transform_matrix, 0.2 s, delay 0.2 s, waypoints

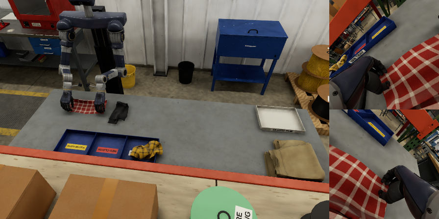R 552 -94 15, 2 0 -100, 100 0 2, 23, tips 15 29 123, 21 67 125, 4 67 125, -12 66 122, -27 68 109. L 548 138 16, 4 0 -100, -100 -1 -4, 25, tips 14 -27 124, 21 -67 125, 4 -67 125, -12 -66 121, -27 -69 110. Base. Camera 1684 790 1183, -71 -9 -70, -11 99 -2
right matrix: 0.003 1.000 0.022 0.552 1.000 -0.003 0.003 -0.094 0.003 0.022 -1.000 0.015; gripper: 0.023; thumb: 0.015 0.029 0.123; index: 0.021 0.067 0.125; middle: 0.004 0.067 0.125; ring: -0.012 0.066 0.122; little: -0.027 0.068 0.109
left matrix: 0.014 -0.999 0.042 0.548 -1.000 -0.013 0.004 0.138 -0.003 -0.042 -0.999 0.016; gripper: 0.025; thumb: 0.014 -0.027 0.124; index: 0.021 -0.067 0.125; middle: 0.004 -0.067 0.125; ring: -0.012 -0.066 0.121; little: -0.027 -0.069 0.110
base: 0.000 0.000 0.000

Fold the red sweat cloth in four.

right matrix: 0.011 1.000 0.028 0.554 1.000 -0.011 0.001 -0.093 0.001 0.028 -1.000 0.011; gripper: 0.003; thumb: 0.016 0.042 0.121; index: 0.021 0.060 0.123; middle: 0.004 0.062 0.123; ring: -0.012 0.061 0.122; little: -0.027 0.063 0.109
left matrix: 0.014 -0.999 0.039 0.548 -1.000 -0.014 0.004 0.138 -0.003 -0.039 -0.999 0.012; gripper: 0.016; thumb: 0.016 -0.036 0.122; index: 0.021 -0.062 0.124; middle: 0.004 -0.065 0.125; ring: -0.012 -0.061 0.121; little: -0.028 -0.063 0.109
base: 0.000 -0.001 0.000
